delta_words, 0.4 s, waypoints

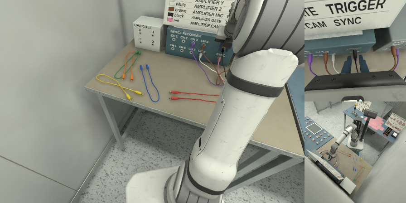R 347 359 648, 20 86 47, 92 0 -39, 22. Base. Head -10 49. Camera 475, 0 76 65, 100 0 0

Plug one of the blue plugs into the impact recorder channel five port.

R left 75 up 14 near 36 ccw 5 B500500500
